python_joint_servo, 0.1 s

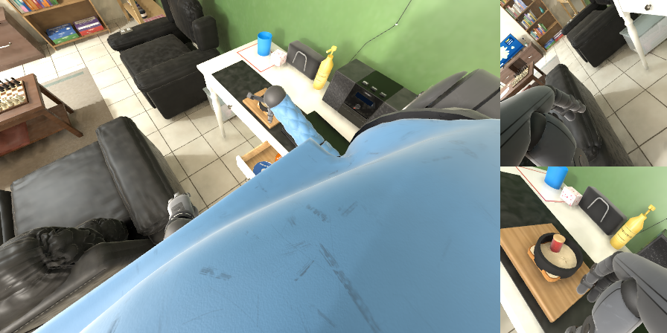R joints 5 19 3 104 -13 -89 66, 440 -443 882, 6 2 -100, 39 -92 0, 44, tips 17 16 124, 26 77 125, 6 77 124, -13 40 66. L joints -8 11 -49 122 -28 -83 48, 293 51 862, 0 0 -100, -100 0 0, 96, tips 17 13 122, 29 -106 123, 6 -107 125, -18 -107 121. Torso joints 470. Camera 78 -38 1453, 35 -26 -90, -60 -80 0
right.servo_j([0.086, 0.340, 0.047, 1.822, -0.226, -1.557, 1.144])
right.gripper.move(0.044)
right.move_thumb(0.017, 0.016, 0.124)
right.move_index(0.026, 0.077, 0.125)
right.move_middle(0.006, 0.077, 0.124)
right.move_ring(-0.013, 0.040, 0.066)
left.servo_j([-0.132, 0.198, -0.857, 2.134, -0.483, -1.444, 0.829])
left.gripper.move(0.096)
left.move_thumb(0.017, 0.013, 0.122)
left.move_index(0.029, -0.106, 0.123)
left.move_middle(0.006, -0.107, 0.125)
left.move_ring(-0.018, -0.107, 0.121)
torso.move(0.470)

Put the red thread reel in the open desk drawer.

right.servo_j([0.206, 0.368, 0.070, 1.668, -0.180, -1.472, 1.152])
right.move_index(0.026, 0.076, 0.125)
